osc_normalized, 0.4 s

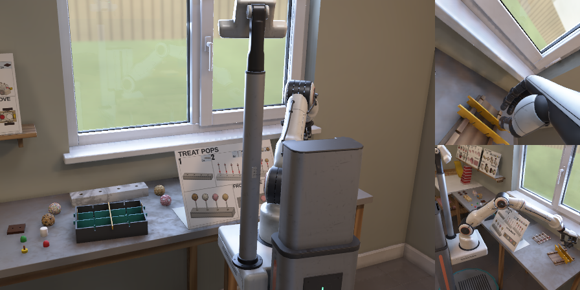R 773 -374 129, 4 -20 -98, 99 -11 6, 14, tips 22 49 177, 34 84 178, 9 84 178, -14 57 94, -31 55 85. Base. Camera -1197 548 832, 92 -24 -30, -25 -97 2

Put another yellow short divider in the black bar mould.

[0.066, 0.013, -0.207, 0.000, 0.000, 0.000, 0.79, 0.000, 0.000, 0.000, 0.000, 0.000, 0.000, 0.000, 0.000, 0.000, 0.000, 0.000, 0.000, 0.000, 0.000, 0.000, 0.000, 0.000, 0.000]
